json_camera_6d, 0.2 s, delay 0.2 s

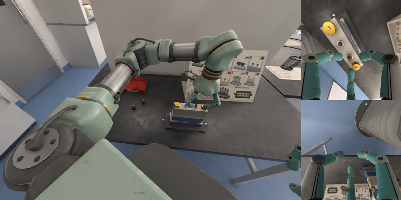R 344 180 241, 0 70 72, -80 -43 42, 41, tips 0 -29 146, 24 14 146, -24 14 146. L 208 19 483, 0 69 72, 11 -72 69, 45, tips 0 31 133, 26 -15 133, -26 -15 133. Base. Head 37 46. Camera 1332, 0 -69 -72
{"right": {"position": [0.344, 0.180, 0.241], "rotation": [-0.599, 0.577, -0.556, -0.801, -0.429, 0.418], "gripper": 0.041, "thumb": [0.000, -0.029, 0.146], "index": [0.024, 0.014, 0.146], "middle": [-0.024, 0.014, 0.146]}, "left": {"position": [0.208, 0.019, 0.483], "rotation": [-0.994, -0.078, 0.082, 0.113, -0.715, 0.689], "gripper": 0.045, "thumb": [0.000, 0.031, 0.133], "index": [0.026, -0.015, 0.133], "middle": [-0.026, -0.015, 0.133]}, "base": [0.000, 0.000, 0.000], "head": [0.642, 0.800]}

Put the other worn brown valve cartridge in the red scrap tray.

{"right": {"position": [0.344, 0.180, 0.241], "rotation": [-0.599, 0.576, -0.557, -0.801, -0.429, 0.418], "gripper": 0.041, "thumb": [0.000, -0.029, 0.146], "index": [0.025, 0.014, 0.147], "middle": [-0.025, 0.014, 0.147]}, "left": {"position": [0.206, 0.019, 0.485], "rotation": [-0.994, -0.076, 0.081, 0.111, -0.716, 0.689], "gripper": 0.044, "thumb": [0.000, 0.031, 0.133], "index": [0.026, -0.015, 0.133], "middle": [-0.027, -0.015, 0.133]}, "base": [0.000, 0.000, 0.000], "head": [0.640, 0.800]}
